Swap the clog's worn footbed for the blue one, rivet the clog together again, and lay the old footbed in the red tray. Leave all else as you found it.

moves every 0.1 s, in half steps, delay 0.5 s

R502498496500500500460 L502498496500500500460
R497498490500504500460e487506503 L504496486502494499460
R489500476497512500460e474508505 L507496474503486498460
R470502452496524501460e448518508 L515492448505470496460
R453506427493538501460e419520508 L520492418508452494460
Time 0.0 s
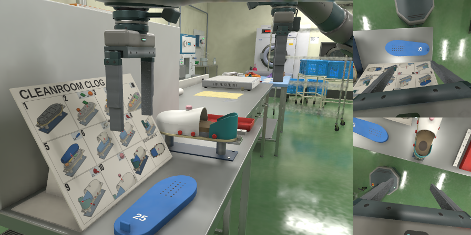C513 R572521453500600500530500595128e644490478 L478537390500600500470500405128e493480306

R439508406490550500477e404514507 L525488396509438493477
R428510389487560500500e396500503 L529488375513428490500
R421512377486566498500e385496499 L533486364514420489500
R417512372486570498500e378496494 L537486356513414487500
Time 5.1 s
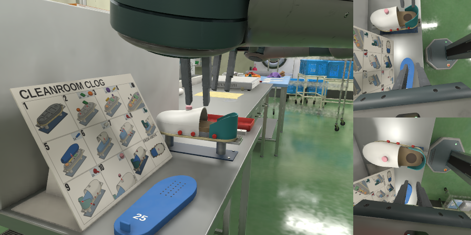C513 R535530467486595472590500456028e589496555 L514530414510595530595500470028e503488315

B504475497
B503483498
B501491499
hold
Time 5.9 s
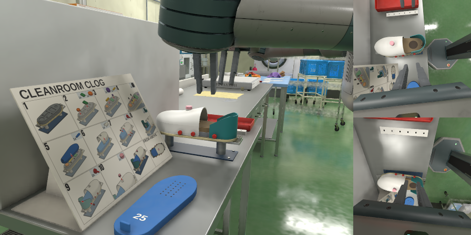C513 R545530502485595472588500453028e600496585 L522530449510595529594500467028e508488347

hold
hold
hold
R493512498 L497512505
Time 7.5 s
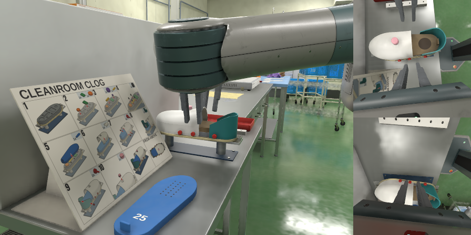C513 R529558499486595472589499454028e594514578 L513559461511595529594499467028e506505357

R502500499
R501506494 L502506503
R500516490 L505516509
R496528485 L507526515
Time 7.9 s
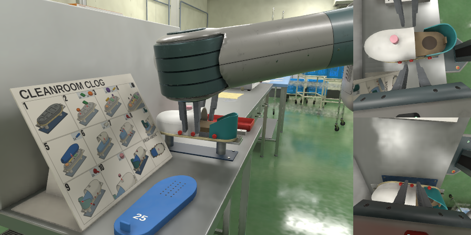C513 R527562498485595473588500453028e594516577 L513563463511595530594500467028e506506358

R495536484 L508530517
R497528490 L507524512
R501514494
L501502502
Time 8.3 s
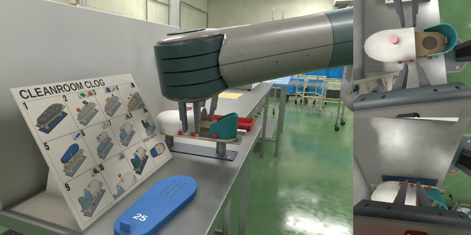C513 R527564497485595472588500453028e594516577 L513564463510595530594500467028e506507359

R503498498500500500472 L503498500500498500472
hold
hold
hold
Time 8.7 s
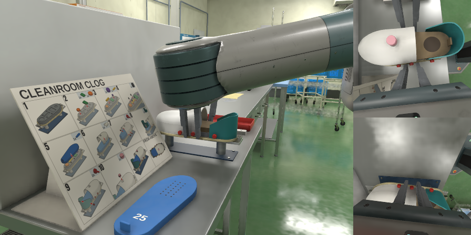C513 R526569495486595472588500453028e593519575 L514569466511595530594500467028e506509361

L502498499
R505498503 L501498494
R509500511 L497498487
R516500523503500500500 L496500475498500501500
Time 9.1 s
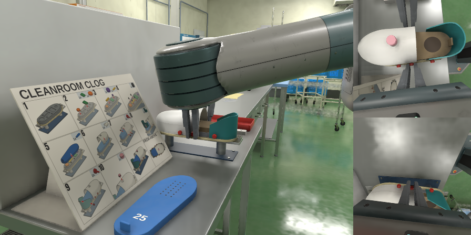C513 R526569495486595473588500453013e593519575 L514569466510595530595500468012e506509361

R520504535507498499500 L499506463492502503500
R522528551522494493500 L519530444473508511500
R521552560537492486500 L541552429454514516500
R511570540542490479500 L553568438452512517500
R499572511538490480500 L552570459463508514500
R495558494526494485500 L537558479479504509500
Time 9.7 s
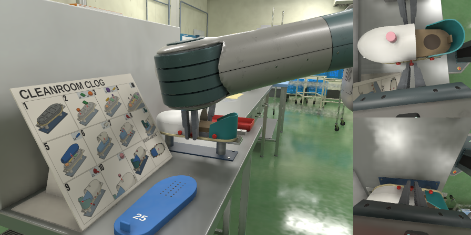C513 R528569498485595474589501454013e596519577 L513569462510595529595500468012e507509358

R498538494 L520540490
R502518499 L506520495
hold
hold
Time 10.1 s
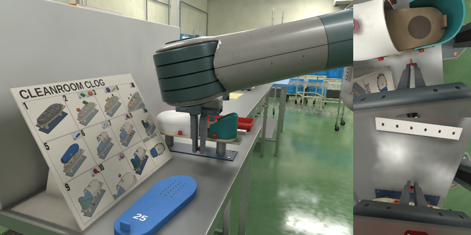C513 R530580506497600494591500459013e589518572 L520580452502600504592500461012e505510365

L503500500
hold
R502498499500500500516 L503500500500500500516
hold
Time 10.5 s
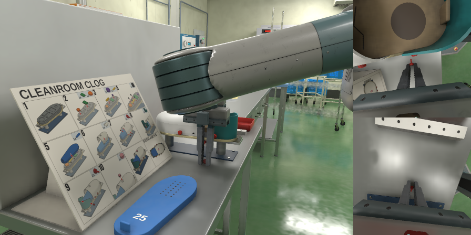C513 R530585505500600500592500460013e586520568 L522585450500600500592500461012e506513367

hold
hold
R503496500 L503494500
R501486502 L503484500
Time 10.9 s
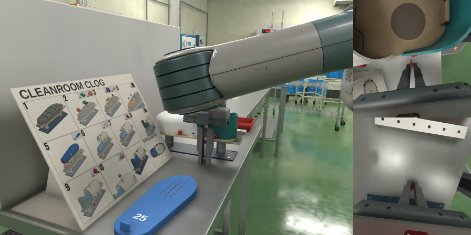C513 R530585505500600500592500460013e586520568 L523585450500600500592500461028e506513367

R497470502497500502500 L500472503
R475444507484506512500 L486458511506498498500
R453420512470510521500 L467444523513496494500
R448398508463510521500 L441426539524494491500e498464471
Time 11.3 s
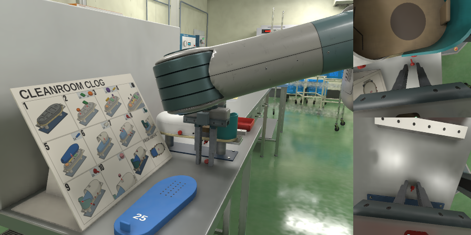C513 R530585505500600500592500460029e586520568 L523585450500600500592500461028e506513368

R455392495464508516500 L422412553531492488500
R467420480472506509500 L417412560536492487500
R476458476479504506500 L423424558534492488500
R486486483 L446456545527494492500
